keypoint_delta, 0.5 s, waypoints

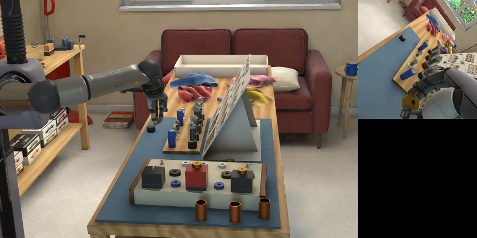R -84 547 1648, 1 100 1, 25 -1 97, 19, tips 13 24 104, 20 55 105, 5 56 105, -8 35 47. Base. Camera 718, -1 31 95, 100 3 0

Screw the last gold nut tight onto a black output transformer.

R495508301505500513492501485t501518494i498491497m500490496r500500500 B500500500
